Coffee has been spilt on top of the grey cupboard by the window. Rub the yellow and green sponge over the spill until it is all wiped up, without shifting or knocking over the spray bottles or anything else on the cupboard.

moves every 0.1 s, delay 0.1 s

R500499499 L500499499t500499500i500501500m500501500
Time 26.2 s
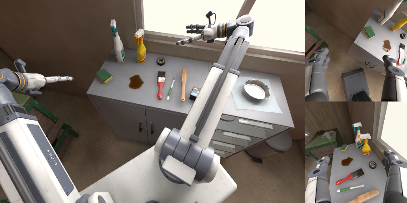C558 R539607409415539536543512589126t500425646i512574647m488574647e578588366 L396620346504582558594477525126t500575645i512426647m488426647e407579292

L504503505500498501500t500491500i500509500m500509500
L510509515500496502500t500488500i500512500m500512500
L517516526500493504500t500489500i500511500m500511500
L522522535500490505500t500491500i500511500m500511500
L525525539500488505500t500493500i500509500m500509500
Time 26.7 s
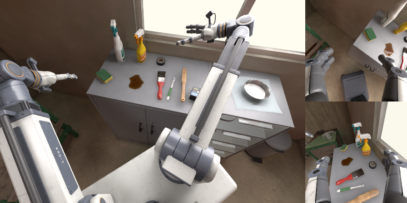C558 R539607410415539536543513589126t500425646i512574647m488574647e578588366 L401625354497582557593481533108t500563646i512438647m488438647e413582297

L526526541500488505500t500494500i500504500m500504500
L527526541500488506500i500499500m500499500
L527526541500488506500t500496501i500507500m500507500
L526526541500488506500t500501500i500503500m500503500
L525526542501488506500t500499500i500502500m500502500
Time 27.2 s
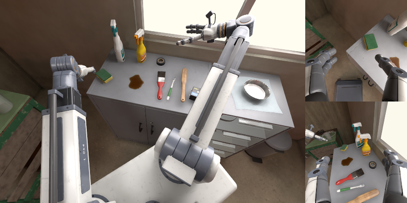C558 R539607409415539536543513589126t500425646i512574647m488574647e578588366 L414639375477581553585490552092t500555646i512446647m488446647e432593316

L523528542501488506500t500484499i500511500m500511500
L521529542500489505500t500499500i500499500m500499500
L517531541500489505500t500494500i500505500m500505500
L513532540500489505500t500507499i500494499m500494499
L508529534500492504500
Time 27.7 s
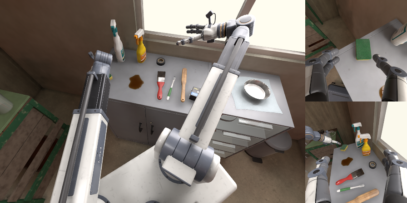C558 R539607409415539536543513589126t500425646i512574647m488574647e578588366 L424655398458578546572498569082t500550646i512451647m488451647e449606342

L503523526
L500514514i500498500m500498500
L499505505t500501500
hold
hold
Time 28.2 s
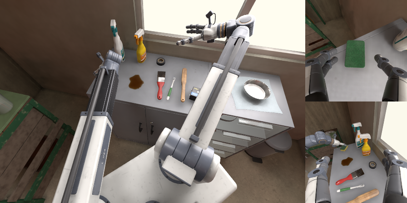C558 R539607409415539536543513589126t500425646i512574647m488574647e578588366 L425664407454577543569501573090t500554645i512447646m488447646e454616356

hold
hold
L499498499
L499497498
L499497498
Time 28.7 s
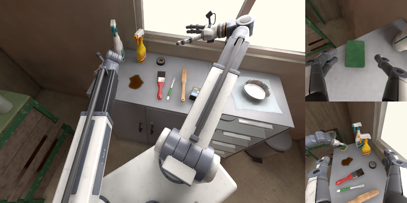C558 R539607409415539535543513589126t500425646i512574647m488574647e578588366 L425664407454577544569500572091t500554645i512447646m488447646e454616355

hold
hold
L496507501t500495500i500505500m500505500
L492516503i500503500m500503500
L491523504500499500500t500496500i500503500m500503500
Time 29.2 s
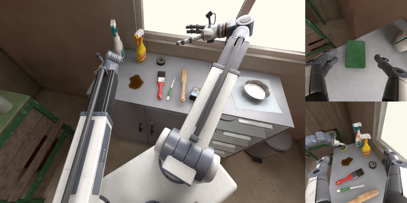C558 R539607409415539535543513589126t500425646i512574647m488574647e578588366 L424666408454577544569500572087t500552645i512449646m488449646e453616356

L493523504t500498500i500502500m500502500
L495520502t500494500i500506500m500506500
L496514501t500498500
L498507500t500498500i500505500m500505500
Lt500499500
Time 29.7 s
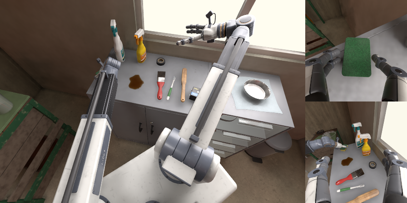C558 R539607409415539535543513589126t500425646i512574647m488574647e578588366 L421676410453577543568500573076t500547645i512454646m488454646e451626358

Lt500498500
Lt500494500i500505500m500505500
Lt500490500i500512500m500512500
Lt500488500i500512500m500512500
Lt500499500i500501500m500501500
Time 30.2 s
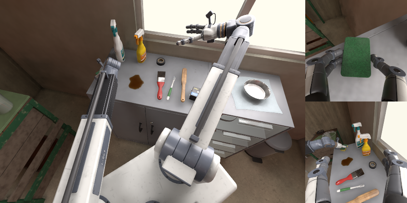C558 R539607409415539535543513589126t500425646i512574647m488574647e578588366 L421676410453577543568500573061t500540645i512462646m488462647e451626358

Lt500493499i500504499m500505499
Lt500488498i500508499m500509499
Lt500484497i500512498m500513498
Lt500486498
Lt500487498i500510499m500512499
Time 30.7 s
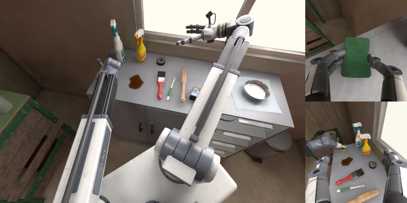C558 R539607409415539535543513589126t500425646i512574647m488574647e578588366 L421676410453577543568500573045t500531645i512470646m488468646e451626358

Lt500490498m500510499
Lt500493499i500505500m500508499
Lt500496499m500506499
L500497499t500498500i500502500m500504500
L504488497501501500500t500499500i500501500m500503500
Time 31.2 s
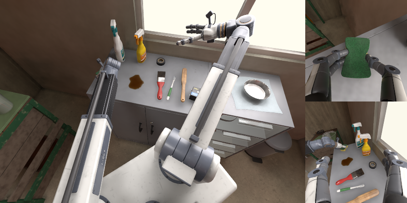C558 R539607409415539535543513589126t500425646i512574647m488574647e578588366 L421676410453577543568500573039t500529645i512473646m488471646e451626358

L510478494500503500500m500503500
L519474490500509500500t500498500i500501500m500503500
L528478486500515500500i500501500
L534486483500518499500t500497500i500501500
L536494482499519499500i500501500m500503499
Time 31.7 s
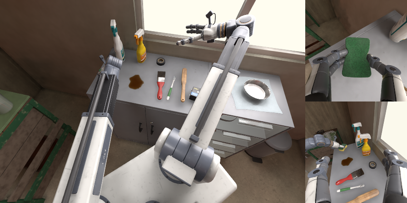C558 R539607409415539535543513589126t500425646i512574647m488574647e578588366 L433666404462577551581500559044t500532646i512472647m488469647e456618348

L537498483500520500500t500497499
L537499482500519500500
L536502482499519499500
L536505483499519499500i500501500
L531513485500517499500
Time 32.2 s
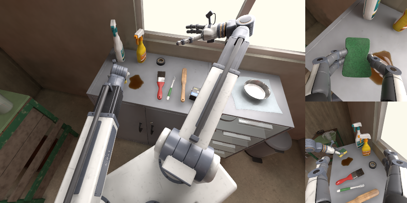C558 R539607409415539535543513589126t500425646i512574647m488574647e578588366 L451667397480578560595500531046t500533646i512471647m488469647e461618337

L525520487500513500500
L516521491500507500500
L509518495
L504510498
hold
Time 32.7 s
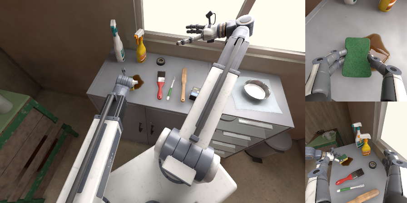C558 R539607409415539535543513589126t500425646i512574647m488574647e578588366 L461676393489578562599501516046t500533646i512471647m488469647e465625330

L500500499
hold
L501500500
L510500505
L521500510
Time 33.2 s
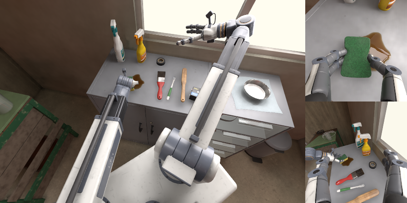C558 R539607409415539535543513589126t500425646i512574647m488574647e578588366 L462677393489578562599500517047t500533646i512470647m488468647e465626330

L531499510t500497500
L535499508
L537500506
L536500506
L531499509
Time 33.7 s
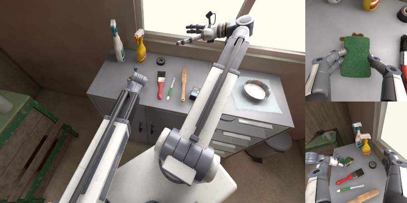C558 R539607409415539536543513589126t500425646i512574647m488574647e578588366 L480677398489578562599501517047t500533646i512470647m488468647e481626336

L522499514
L510500523
L500500530
L490499528
L483500519
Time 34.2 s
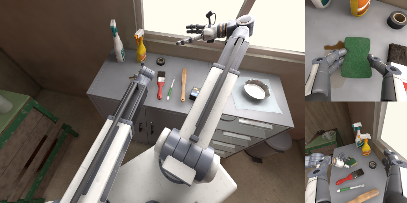C558 R539607410415539536543513589126t500425646i512574647m488574647e578588366 L485677408489578562599501516047t500533646i512470647m488469647e486626345

L473500507
L465500499
L461500494
L461500493
L464500494
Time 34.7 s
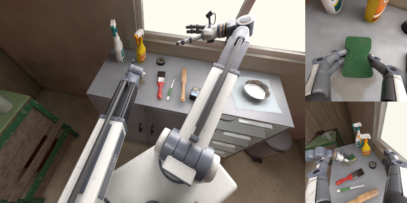C558 R538607409415539535543513589126t500425646i512574647m488574647e578588366 L468677410490578562599500516047t500534646i512470647m488469647e471626347

L469500495500500500500
L481500496
L492500498
hold
hold
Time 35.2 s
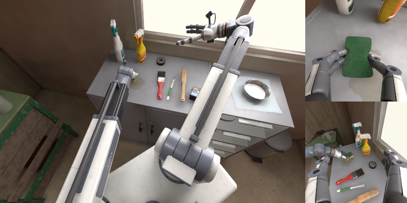C558 R538607409415539535543513589126t500425646i512574647m488574647e578588366 L461677409490578562599500516047t500534646i512470647m488469647e465626346

L493489499499499500500
L487478499499497500500
L478474500500490500500
L472477500501484500500
L467484501501482500500
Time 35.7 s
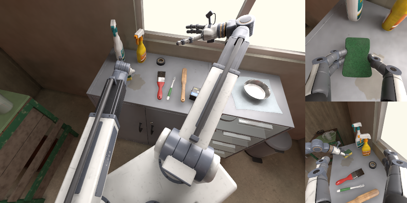C558 R539607409415539535543513589126t500425646i512574647m488574647e578588366 L453668409483578560596500528047t500534646i512470647m488469647e462619347

L464490501501481501500
L462495501500481501500
L462498501500481501500
L462501501500481500500
L463504500501481500500
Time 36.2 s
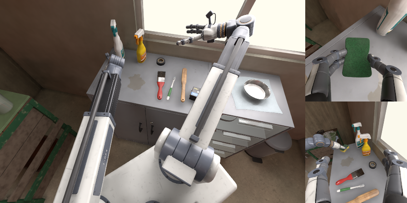C558 R539607409415539535543513589126t500425646i512574647m488574647e578588366 L435666409465578552583500556047t500534646i512470647m488469647e457618352

L468512500501483501500
L474519500500486501500
L483520500
L490517499500497500500
L495510498
